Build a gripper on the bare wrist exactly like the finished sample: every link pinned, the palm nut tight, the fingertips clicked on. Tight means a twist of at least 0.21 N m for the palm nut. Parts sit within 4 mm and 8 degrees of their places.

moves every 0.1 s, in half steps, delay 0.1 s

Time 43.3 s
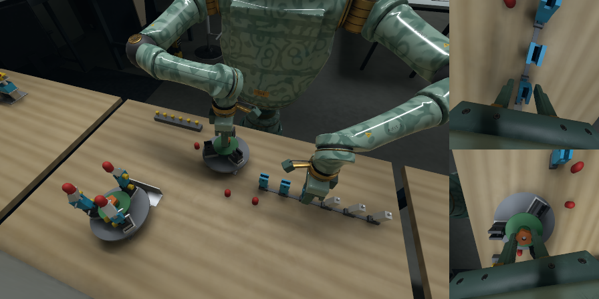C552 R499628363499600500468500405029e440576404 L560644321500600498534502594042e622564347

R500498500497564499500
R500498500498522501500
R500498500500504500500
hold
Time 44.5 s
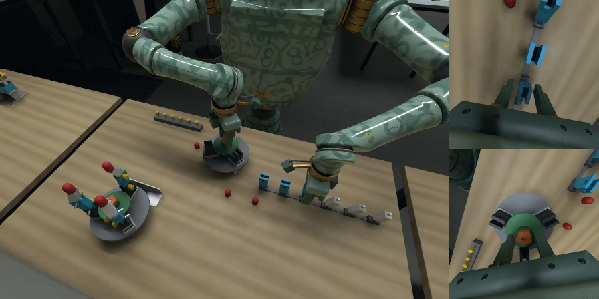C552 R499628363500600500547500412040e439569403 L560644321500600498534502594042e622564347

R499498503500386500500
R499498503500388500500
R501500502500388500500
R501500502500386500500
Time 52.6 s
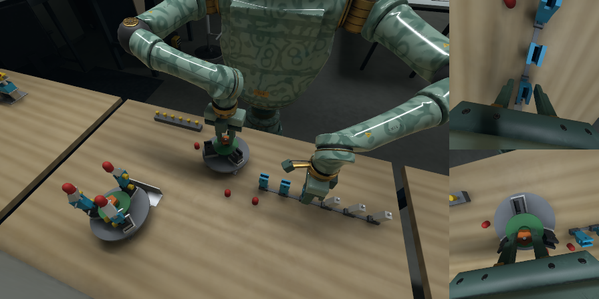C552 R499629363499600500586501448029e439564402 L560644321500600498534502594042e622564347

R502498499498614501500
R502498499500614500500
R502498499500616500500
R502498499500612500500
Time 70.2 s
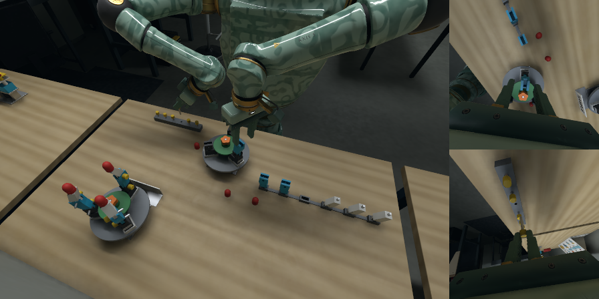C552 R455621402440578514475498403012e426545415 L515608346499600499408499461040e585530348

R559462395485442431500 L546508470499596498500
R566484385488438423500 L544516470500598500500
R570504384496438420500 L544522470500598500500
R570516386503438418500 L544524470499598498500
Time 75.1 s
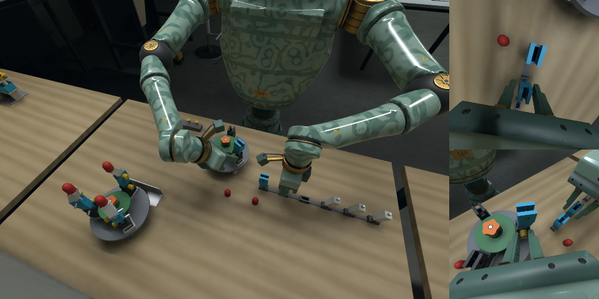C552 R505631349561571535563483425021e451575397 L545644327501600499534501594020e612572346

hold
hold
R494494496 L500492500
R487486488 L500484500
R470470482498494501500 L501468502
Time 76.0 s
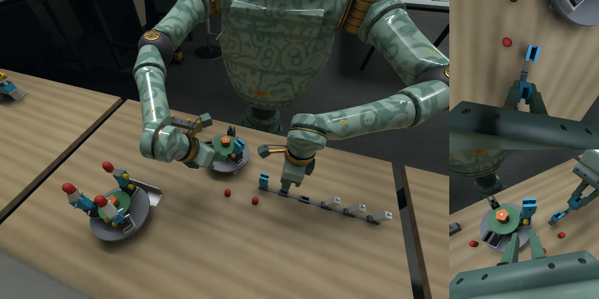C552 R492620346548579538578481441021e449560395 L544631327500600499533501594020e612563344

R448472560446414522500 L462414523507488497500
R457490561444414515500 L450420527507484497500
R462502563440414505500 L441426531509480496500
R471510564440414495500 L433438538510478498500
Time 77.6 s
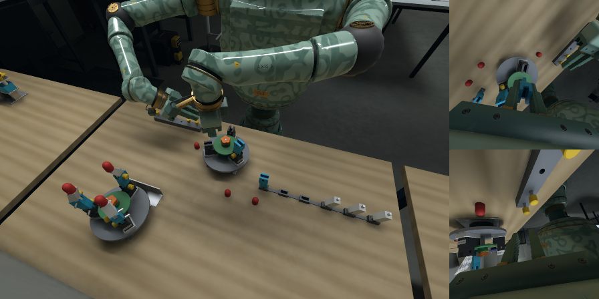C552 R472635401580558513484500599021e410571456 L487611356497597522483478596020e560552354

R500518506502498499500 L489532504
L497522503
L500512500
hold
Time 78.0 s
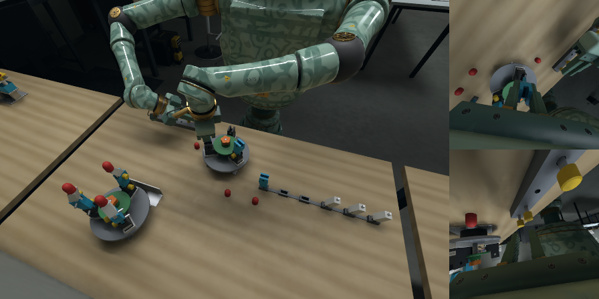C552 R472638402581557514483500598021e410572455 L485617357496597522483477596020e558556355

hold
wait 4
R500500500500500500505 L501500502
R500502500 L503504501500498500500
R502506499 L502508499
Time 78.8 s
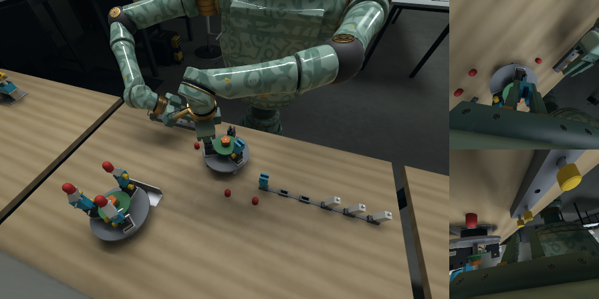C552 R472638402581558514483500598026e410572455 L485618357496597522483477596020e558556355

R502506499 L501506497496500500500
R500506500 L500502500489500498500
R500506500 L501500502483500496500
R500506500 L501500504482500496500
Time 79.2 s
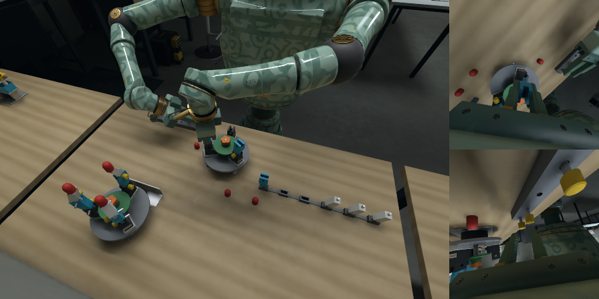C552 R472640402581557514483500598026e411573455 L485619357497598517482483597020e557555355

R502504499 L500502504482500498500
R502502499 L500506504484500497500
R500504500 L500506504486500497500
R500504500 L500506504489500498500
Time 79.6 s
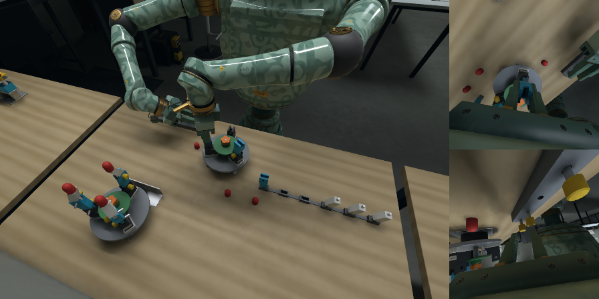C552 R472641402581557514483500598026e411573454 L484620358499600504482496598020e556552356

R500504500 L501508504493500498500
R500504500 L501510504496500500500
R501504502 L501510502
R503506501 L501510502
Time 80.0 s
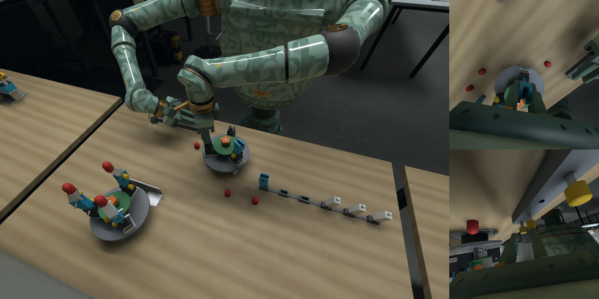C552 R472642402581557514483500598026e411574454 L484622359500600499482501598020e555552357

R502506499 L501514502
R500504500 L501510502
L501504502
hold
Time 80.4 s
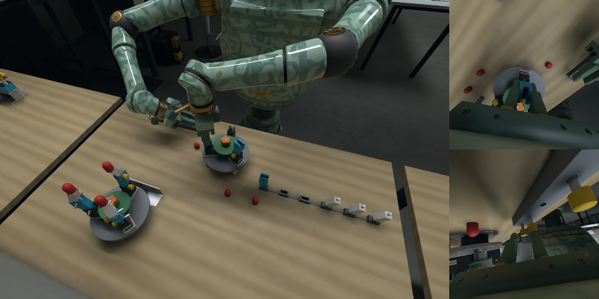C552 R472643402581557514483500598026e411574454 L484624359500600499482501598020e555554357

hold
R500500500498500501474 L501500502500500500520
hold
R501498502500500500500
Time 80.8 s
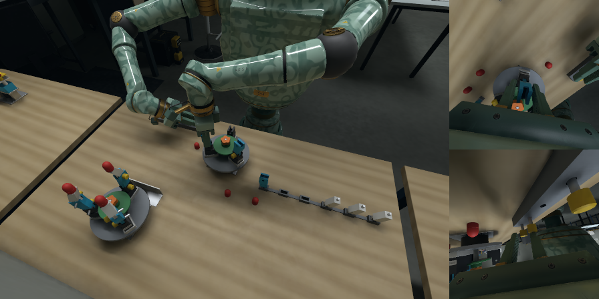C552 R472643402580558514483501598013e411574454 L484624359500600499482501598040e555554357

hold
R502496499 L502496499
R502484499 L502482499e500482500
R500468500 L502462499
R501446502 L507440497500502500500
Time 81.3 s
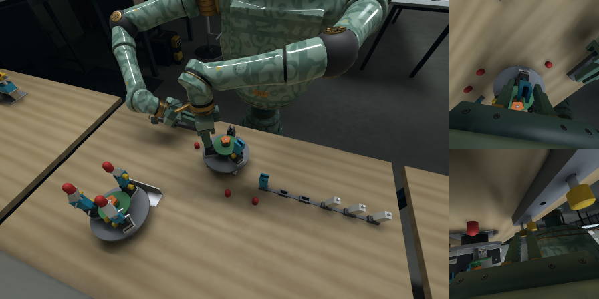C552 R472642402580558514483500599013e411574454 L484623359500600499482501598040e555552357

R503432501496494508500e491462510 L521428488500504500500
R505438496487478528500 L556436468500512500500
R509454490475464546500 L590456449500522500500
R516476481462452557500 L610480435500532500500
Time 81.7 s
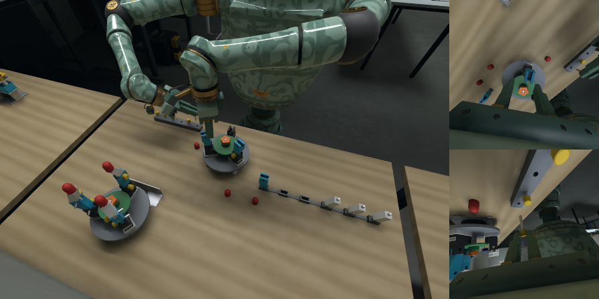C552 R472628401570570517472504596013e409564454 L493608354499600498488502599040e567542351

R521496475449446558500 L613504432501536497500
R520510467440444550500 L608532436501538497500
R518516461433440542500 L602556440499538498500
R518518457428440531500 L586580451499534498500
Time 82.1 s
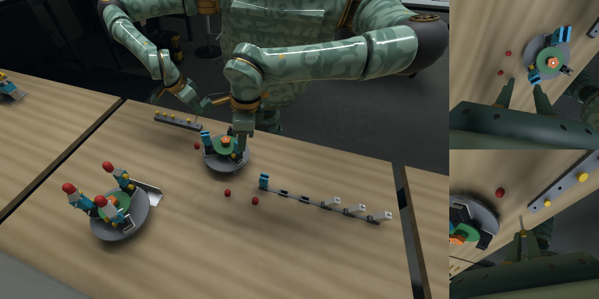C552 R476628395530595503432519570013e411560443 L516611340499600499516501599040e591549344

R517516455427438521500 L567594462499528498500
R517512453428438512500 L541594478500518500500
R516506451431440505500 L520580490500508500500
R515502454442448498500 L507556497
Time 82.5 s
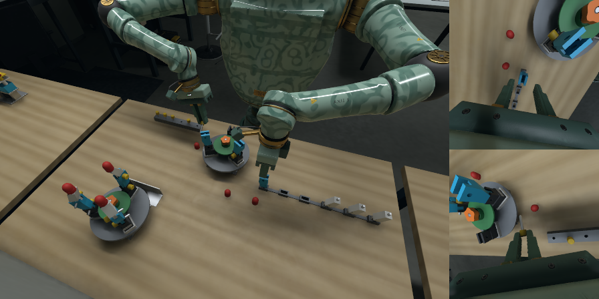C552 R480631384524590464407532517013e410564446 L529631333500600499533501594040e599563343

R513502455456460497500 L502534499
R508502465475478497500 L500512500
R503500475489490498500
R500500487
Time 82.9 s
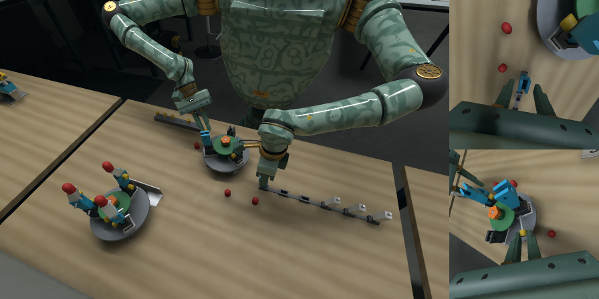C552 R483631376537577448407534484013e410566448 L530637332500600499533501594040e599566344

R500500496
hold
hold
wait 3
L501500502
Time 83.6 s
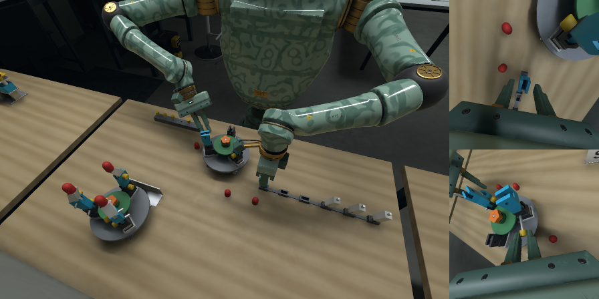C552 R483631375537577448407534483013e410566448 L529637332500600499533501594040e599566344

R500498496 L500504500
R501498491503500501500e503490484 L500508500
R500500489 L500508500
R500500489 L502508499
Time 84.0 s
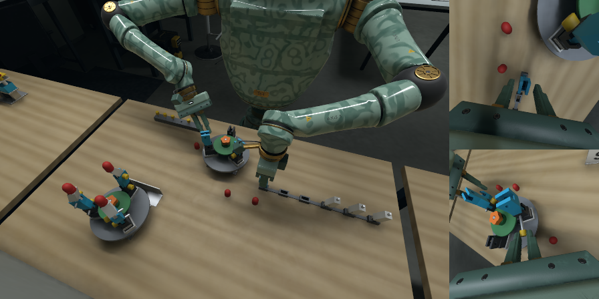C552 R483631373537578449407533484013e411565445 L529639332500600499533501594040e598567344

R503498490 L501508502
R503498490 L501508502
R502500489 L500508500
R502500489 L500508500
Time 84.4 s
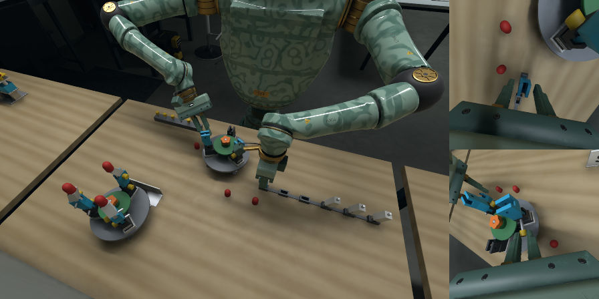C552 R484631370537578449407533484013e411565443 L530641332500600499533501594040e598568344

R503498490 L500506500
R503498490 L503506501
R503500490 L501508502
R503500490 L500508500
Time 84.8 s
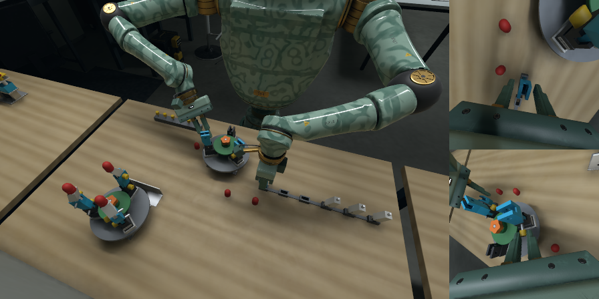C552 R484631368537578449407533484013e412565441 L530642332500600499533501594040e598569344

R502500489 L500508500
R502498489 L500508500
R503498490 L501506502
L501504502
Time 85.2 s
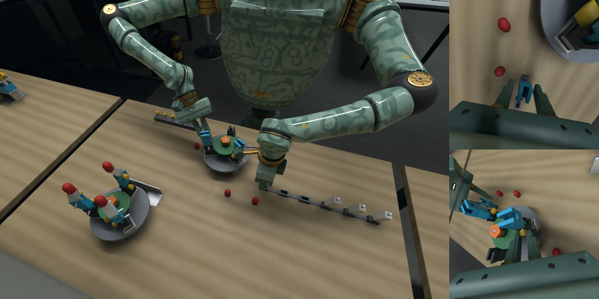C552 R485631366537578449407533484013e413565439 L529644332500600499533501594040e598570344

R499500498
hold
hold
R499500498500500500510 L500498500500502500460
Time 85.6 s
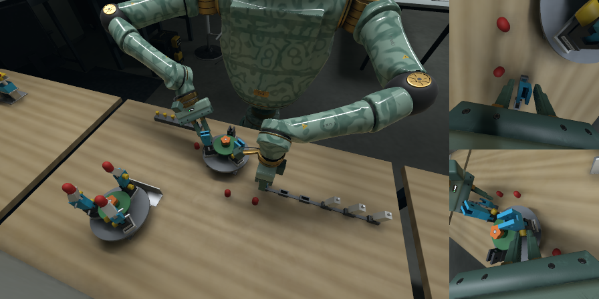C552 R484631365537578449407533484013e413565439 L530645332500600499533501594040e598570344

R499500498500500500509
hold
hold
R500496506 L500492500
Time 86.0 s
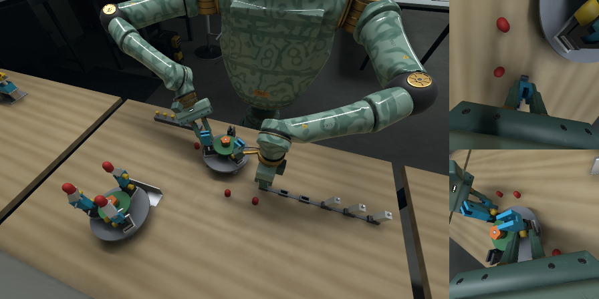C552 R484631365537578449407534483022e413565438 L529644332500600499534501594020e598570344

R498488518 L500478500
R486480537503504501500 L501454502498502501500
R468476561509514501500 L498422507498508501500
R446480574522532500500 L492396518496526501500
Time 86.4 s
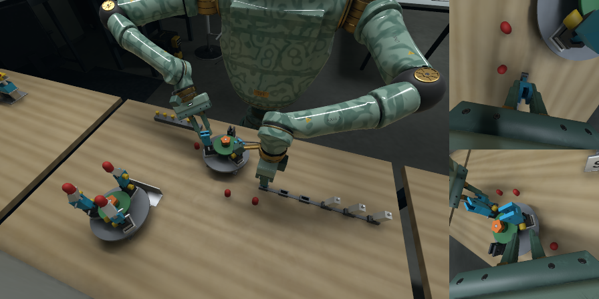C552 R481628373534579450406533489022e410563447 L529634332499600498537502593020e599564343

R428494574540558500500 L482384532493556503500
R424502569554576495500 L475386546491580505500
R428504564560584488500 L464394565491594510500
R435506559559584480500 L454416583492600512500
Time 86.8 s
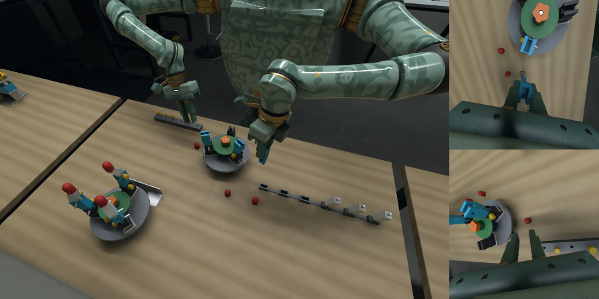C552 R465627388517593468418531548022e408559457 L524610343492599493579510560020e600553343

R439506559557584470500 L446442601494604513500
R441504559554584461500 L442476614497602516500
R442504556546584453500 L444516613501594515500
R444504551535580446500 L452546595502574512500
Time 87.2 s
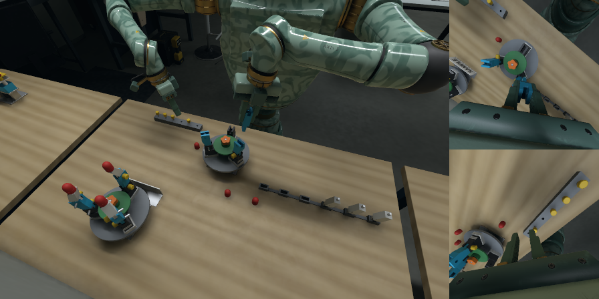C552 R452628401532594491473519594022e408559471 L512605366480598501597520490020e591558343

R445502546524580440500 L466562568502548510500
R443504543514578435500 L481558541502526506500
R436510541501576435500 L494544519
R434518540494566445500 L500526504
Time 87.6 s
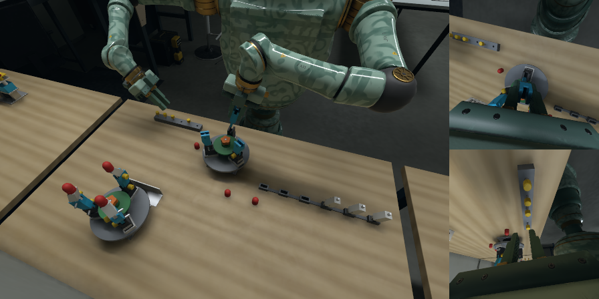C552 R439630410564572472536505593022e412557490 L507616375477597507591524467020e586570346

R439530536492546462500 L501512502
R458536524493526481500
R481532511495510493500
R496522506499502498500
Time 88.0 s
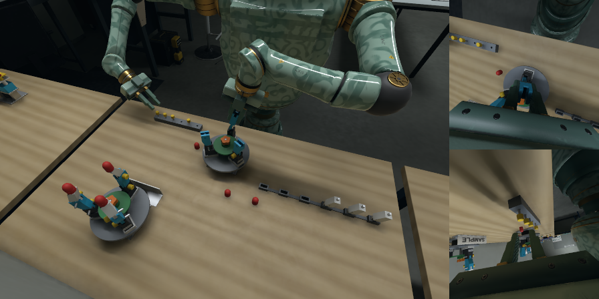C552 R430637416567558453557501582022e413557492 L506618376477597507591524467020e586571346

R501510502
hold
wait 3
R502500499
R504500499
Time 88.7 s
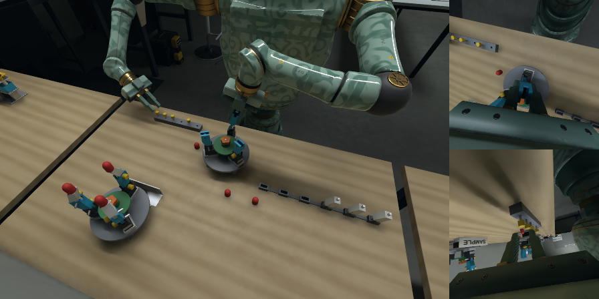C552 R429638416567558453557500582022e413558492 L506618376477597507591524467020e586571346

hold
hold
hold
R500500500500500500504 L500500500
R500502500 L501506497
